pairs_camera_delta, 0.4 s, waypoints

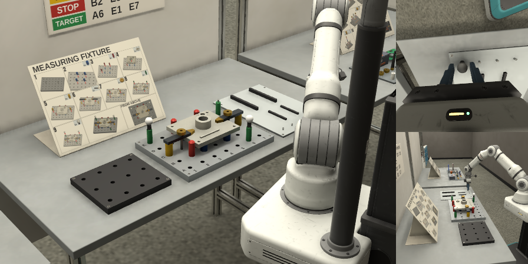R 429 -94 2060, 0 88 48, -75 31 -58, 37. Camera 949, 0 -88 -48

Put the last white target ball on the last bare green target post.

position x=+0 y=+2 z=+1 rotation rx=+0.1 ry=+0.0 rz=+0.0 grip=-37
